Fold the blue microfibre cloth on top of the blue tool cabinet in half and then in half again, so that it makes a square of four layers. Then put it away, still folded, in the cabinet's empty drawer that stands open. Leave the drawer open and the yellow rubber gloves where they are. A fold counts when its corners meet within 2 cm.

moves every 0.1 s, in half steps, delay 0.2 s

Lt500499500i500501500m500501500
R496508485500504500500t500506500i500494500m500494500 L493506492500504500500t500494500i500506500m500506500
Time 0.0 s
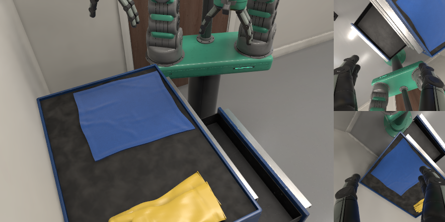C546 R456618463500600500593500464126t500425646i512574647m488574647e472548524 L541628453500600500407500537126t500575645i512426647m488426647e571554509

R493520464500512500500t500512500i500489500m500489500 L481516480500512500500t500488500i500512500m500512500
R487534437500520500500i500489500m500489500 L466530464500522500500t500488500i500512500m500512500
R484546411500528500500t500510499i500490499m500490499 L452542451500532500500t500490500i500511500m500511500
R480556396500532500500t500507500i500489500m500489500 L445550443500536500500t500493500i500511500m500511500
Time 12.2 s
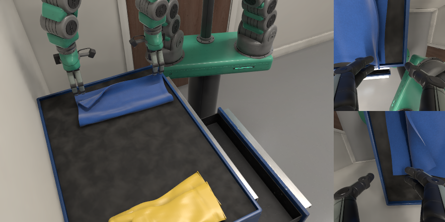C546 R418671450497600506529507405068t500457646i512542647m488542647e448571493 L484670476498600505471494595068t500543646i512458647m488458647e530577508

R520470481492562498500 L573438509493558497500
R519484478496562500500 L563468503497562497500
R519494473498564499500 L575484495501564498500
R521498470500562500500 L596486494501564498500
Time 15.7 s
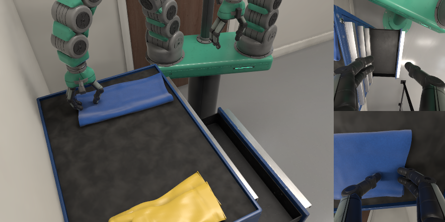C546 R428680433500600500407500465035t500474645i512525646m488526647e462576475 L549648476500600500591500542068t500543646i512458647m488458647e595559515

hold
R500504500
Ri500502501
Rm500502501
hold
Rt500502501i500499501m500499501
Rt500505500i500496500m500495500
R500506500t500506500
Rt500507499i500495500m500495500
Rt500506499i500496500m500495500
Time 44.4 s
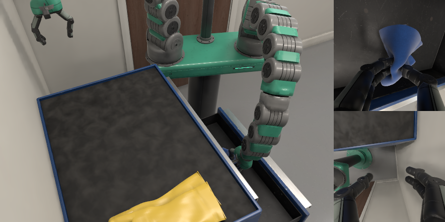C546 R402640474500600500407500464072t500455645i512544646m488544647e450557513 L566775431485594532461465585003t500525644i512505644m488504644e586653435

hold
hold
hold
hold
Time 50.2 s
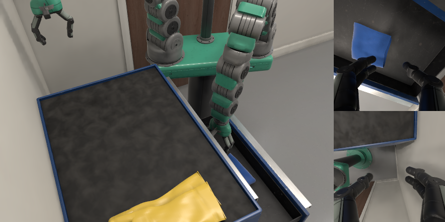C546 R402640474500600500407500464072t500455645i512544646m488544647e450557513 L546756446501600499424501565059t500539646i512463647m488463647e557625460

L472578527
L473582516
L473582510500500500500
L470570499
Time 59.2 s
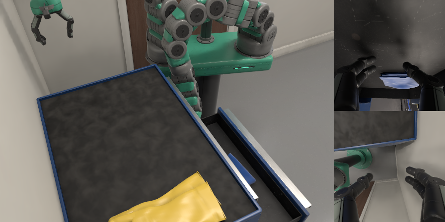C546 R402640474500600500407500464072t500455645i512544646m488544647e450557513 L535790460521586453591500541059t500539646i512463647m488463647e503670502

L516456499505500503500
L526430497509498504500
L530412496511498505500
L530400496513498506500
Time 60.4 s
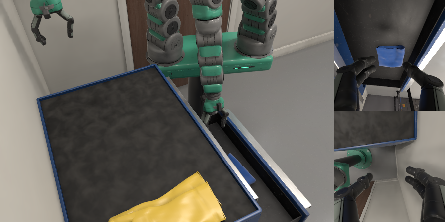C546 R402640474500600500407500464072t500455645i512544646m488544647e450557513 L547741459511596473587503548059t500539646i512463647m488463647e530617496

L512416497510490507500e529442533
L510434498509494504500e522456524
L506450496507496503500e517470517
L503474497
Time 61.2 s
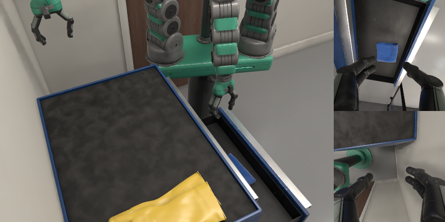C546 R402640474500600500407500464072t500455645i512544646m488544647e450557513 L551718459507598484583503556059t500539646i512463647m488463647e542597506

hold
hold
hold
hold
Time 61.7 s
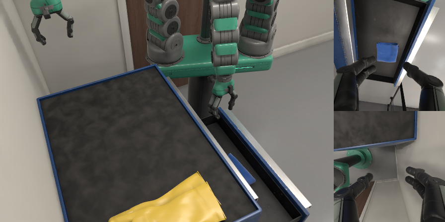C546 R402640474500600500407500464072t500455645i512544646m488544647e450557513 L551718459507598484583503556059t500539646i512463647m488463647e541597506

done
